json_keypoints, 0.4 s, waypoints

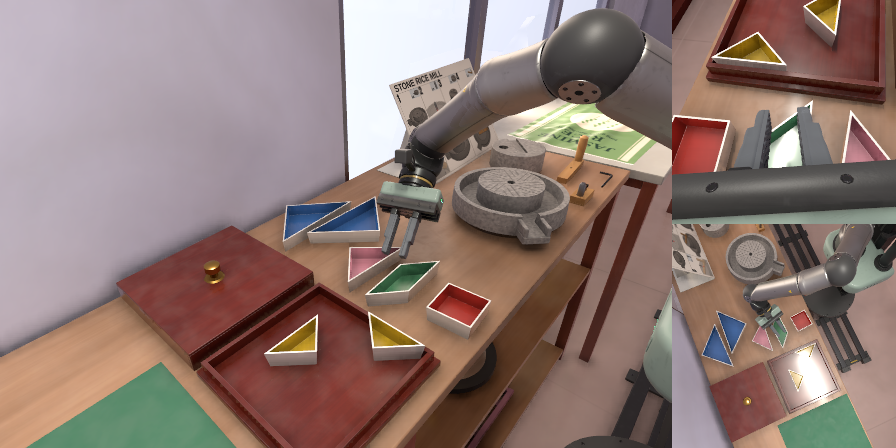R 526 257 106, -22 74 -63, 97 25 -3, 22. Base. Camera 155 775 554, 60 -60 -52, -73 -69 -5
{"arm": {"points": [552.5, 167.6, 181.9, 505.8, 251.5, 106.8, 546.8, 262.3, 105.4]}, "base": [0.0, 0.0, 0.000]}

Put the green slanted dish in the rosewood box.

{"arm": {"points": [554.4, 122.4, 165.6, 525.3, 213.8, 90.4, 567.5, 216.9, 89.8]}}
